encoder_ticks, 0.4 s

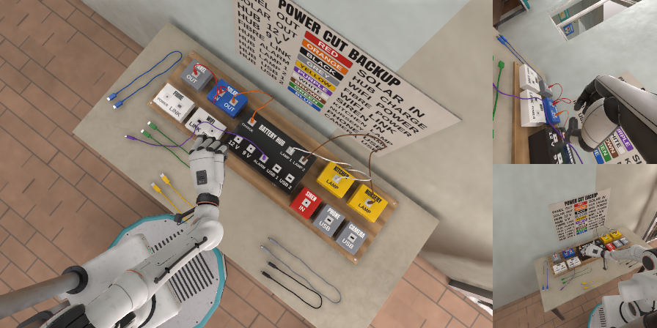R joints -11 9 137 -43 -60 20, 552 282 186, 56 35 -75, 14 85 50, 8, tips 25 45 154, 25 88 157, 9 62 105, -14 57 94, -30 55 85. Torso joints 487. Base. Camera 529 49 1277, 7 13 -99, 86 -51 0
1918,2146,3611,1556,1365,2273,8,25,45,154,25,88,157,9,62,105,-14,57,94,-30,55,85,487,0,0,2048

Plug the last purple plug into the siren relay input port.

1796,2128,3644,1647,1449,2320,8,25,45,154,25,87,157,9,62,104,-14,57,94,-30,55,84,487,0,0,2048
